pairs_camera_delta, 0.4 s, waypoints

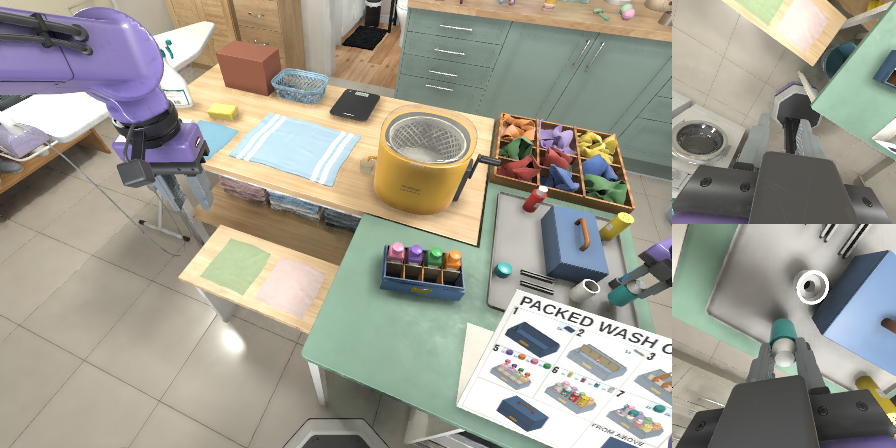R 696 142 696, 0 61 79, -38 -73 57, 29. L -226 -39 476, 1 62 79, 100 -1 0, 35. Base. Head 0 52. Camera 741, 0 -62 -79

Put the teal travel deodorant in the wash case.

R: position x=-20 y=-46 z=-49 rotation rx=-0.1 ry=+4.3 rz=+5.4 grip=-10 | L: position x=-1 y=+0 z=+0 | base forward=+0 left=+0 turn_left=+0.0 | head pan=+0.1 tilt=+0.0
